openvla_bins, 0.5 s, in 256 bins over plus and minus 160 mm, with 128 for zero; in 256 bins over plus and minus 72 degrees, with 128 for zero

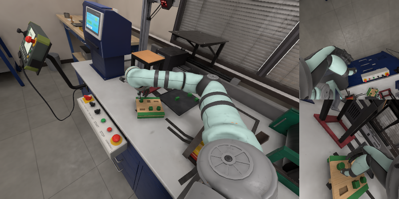R -42 -15 669, -17 74 65, 59 -45 67, 29, tips 13 19 104, 20 61 105, 5 60 105. L -559 128 -151, 24 -23 94, 26 -92 -29, 21, tips 13 -23 104, 21 -56 105, 6 -56 105. Base. Head -43 32. Camera 499, 15 -74 -65

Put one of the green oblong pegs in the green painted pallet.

207 104 150 131 114 115 92 128 128 128 128 128 128 128 128 128 128 128 128 128 128 128 65 128 128 128 128 128 128 128 128 128 128 128 128 128 128
